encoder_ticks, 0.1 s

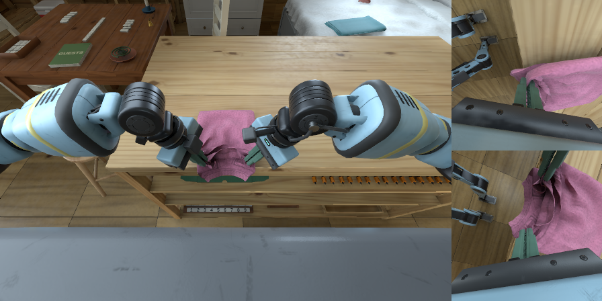R joints 98 39 -76 123 -102 77 -42, 416 -67 864, 4 38 -93, 84 50 23, 2. L joints 101 39 -80 122 79 -74 -30, 415 65 859, 3 -37 -93, 93 -33 16, 4. Torso joints 378. Base. Head 0 58. Camera 194 0 1265, 53 0 -85, 0 -100 0
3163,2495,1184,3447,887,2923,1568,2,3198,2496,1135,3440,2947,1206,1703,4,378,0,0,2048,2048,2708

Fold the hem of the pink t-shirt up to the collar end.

3155,2510,1179,3493,816,2913,1627,0,3195,2510,1129,3485,2875,1211,1754,1,378,0,0,2048,2048,2708
